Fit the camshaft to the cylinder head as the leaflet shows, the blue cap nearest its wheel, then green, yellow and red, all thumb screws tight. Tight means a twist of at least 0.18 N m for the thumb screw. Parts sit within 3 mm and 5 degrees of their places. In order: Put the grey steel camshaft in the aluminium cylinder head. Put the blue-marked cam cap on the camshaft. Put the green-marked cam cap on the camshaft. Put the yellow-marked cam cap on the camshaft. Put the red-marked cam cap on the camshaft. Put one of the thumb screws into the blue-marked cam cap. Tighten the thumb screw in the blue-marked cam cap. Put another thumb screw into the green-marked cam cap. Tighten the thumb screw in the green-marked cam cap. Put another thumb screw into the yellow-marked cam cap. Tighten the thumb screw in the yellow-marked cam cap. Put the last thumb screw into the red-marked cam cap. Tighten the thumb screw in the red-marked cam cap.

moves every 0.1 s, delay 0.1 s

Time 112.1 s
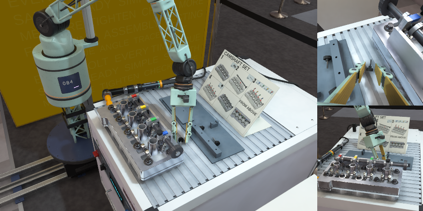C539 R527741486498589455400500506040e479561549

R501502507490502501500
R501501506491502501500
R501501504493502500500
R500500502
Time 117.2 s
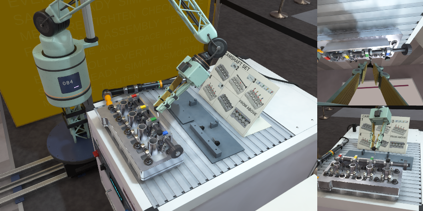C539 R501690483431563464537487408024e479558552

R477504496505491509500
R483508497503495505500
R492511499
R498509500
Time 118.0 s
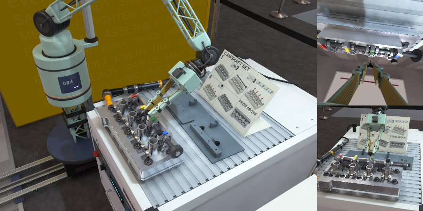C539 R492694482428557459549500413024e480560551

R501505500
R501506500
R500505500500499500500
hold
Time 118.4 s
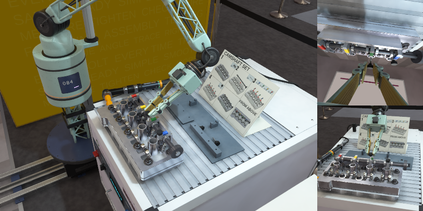C539 R492696482428557460549500413024e480561551

hold
hold
R500506500
R500511500
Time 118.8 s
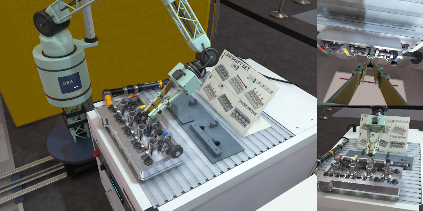C539 R492696482429557459550500413024e480561551

R500513500
R500510500
R500507500
R500506500
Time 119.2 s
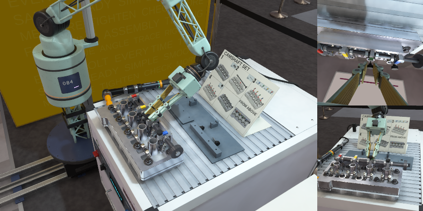C539 R492700482428556459550500413024e482564550

hold
hold
R500502500501500500512
hold
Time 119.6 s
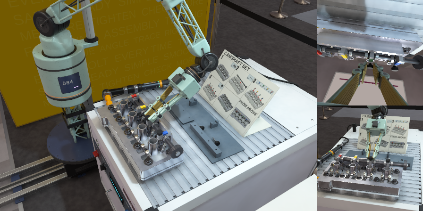C539 R492702482429557459550500413024e482565550

hold
hold
hold
hold
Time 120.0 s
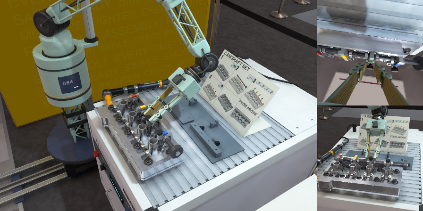C539 R492703482429557459550500413036e482565550

R500499500502500499500
R500499500505499498500
R499498499509498496500
R499498499514498493500
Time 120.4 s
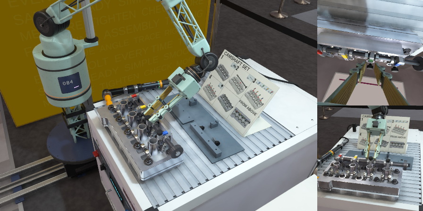C539 R492702482429559460551502414037e481564550

R498497498516497491500
R498497498517496490500
R498497498517495489500
R498497498517495488500
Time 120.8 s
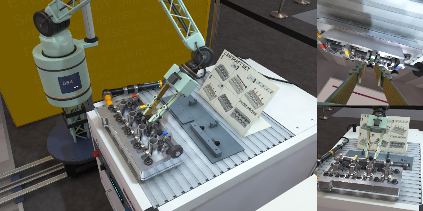C539 R491702482436570469555512417036e473554546

R497498498517495487500
R498498498516494487500
R497498498515493486500
R497498498513493485500
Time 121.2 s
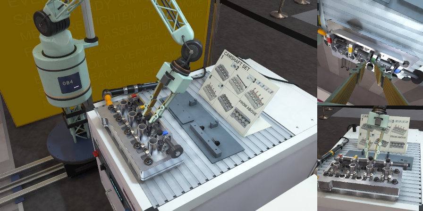C539 R490701481452586483565522427037e461544541

R496499498512492485500
R497499498511491485500
R497499498510490484500
R496499499509490483500
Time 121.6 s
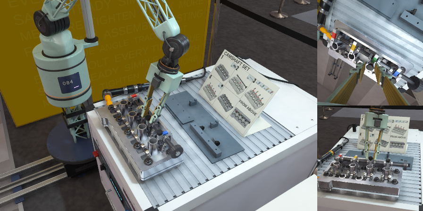C539 R489701480471595493577519439037e449535537

R497499499507490484500
R497500499505491485500
R498500499503493488500
R498500499501495492500
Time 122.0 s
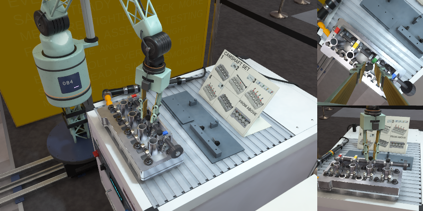C539 R488700480492600499588507453037e437528534

R499500500500497495500
hold
hold
hold
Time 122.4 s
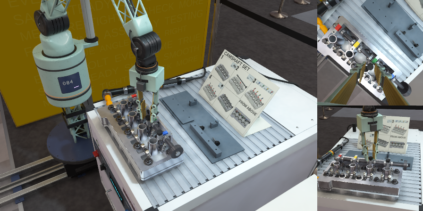C539 R487700480500600499590500457037e433525534

hold
R500500500
hold
hold
R500500500500500500463
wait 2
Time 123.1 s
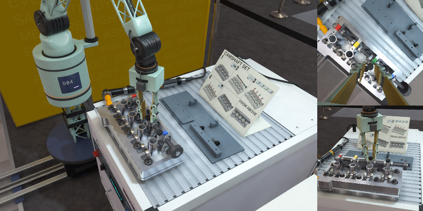C539 R487700480500600500590500457036e433526534

hold
hold
hold
R500500500501503500500
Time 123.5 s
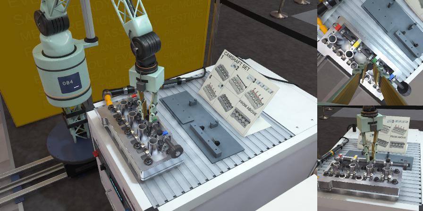C539 R488700480500600500590500457024e433526534

R500500500501516500500
R500500500500532500500
R500500500500541500500
R500500500500542500500
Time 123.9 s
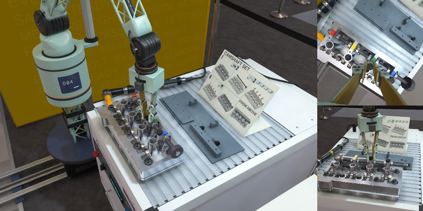C539 R488700480500600500578500438024e433526533

R500500500500542500500
R500501500500542500500
R500501500500542500500
R500501500500542500500
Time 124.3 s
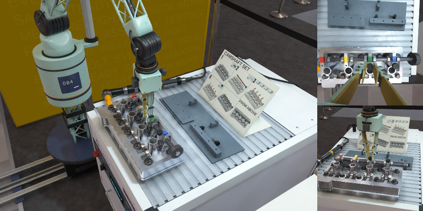C539 R488700480500600500529500404024e433526533

R500501500500541500500
R500501500500541500500
R500501500500542499500
R500501500500542500500
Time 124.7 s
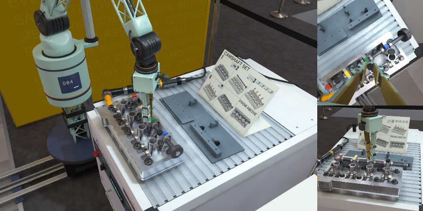C539 R487700480500600500470500405024e433526533

R500501500500542500500
R500501500500542500500
R500501500500542500500
R500501500500542500500
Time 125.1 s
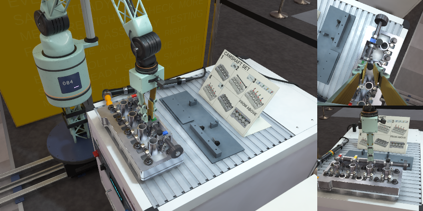C539 R488700480500600500426500433024e433526534

R500501500500542500500
R500501500500542500500
R500501500500542500500
R500502500500542500500
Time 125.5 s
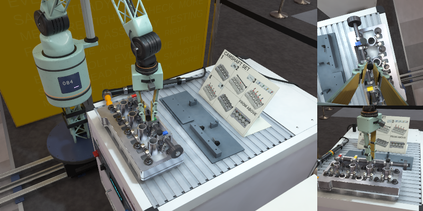C539 R488701480500600500400500494024e433526534

R500502500500542500500
R500502500500541500500
R500502500500541500500
R500502500500542500500
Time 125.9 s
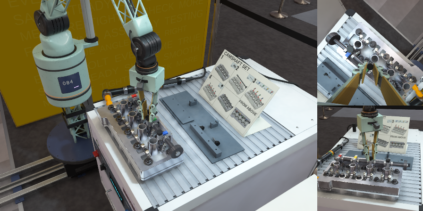C539 R488701480500600500415500552024e433526533

R500502500500542499500
R500502500500542500500
R500502500500542500500
R500502500500542500500
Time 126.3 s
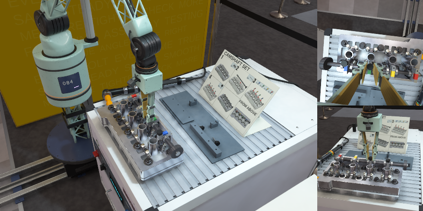C539 R488701480500600500452500588024e433526533

R499502500500542499500
R500502500500542500500
R500502500500542500500
R500502500500541500500
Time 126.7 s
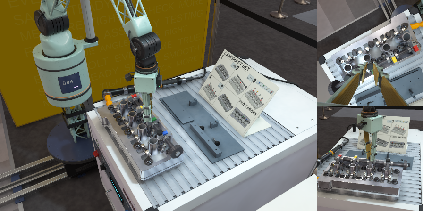C539 R488701480500600500518500598024e433526533

R500502500500528500500
R500502500500512500500
hold
hold
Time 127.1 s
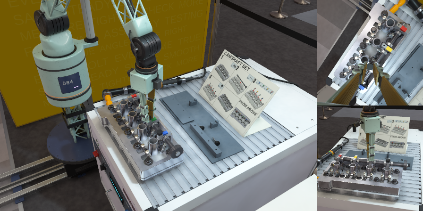C539 R488701480500600500556500583024e433526533

R500502500500500500510
R500502500500500500507
hold
hold
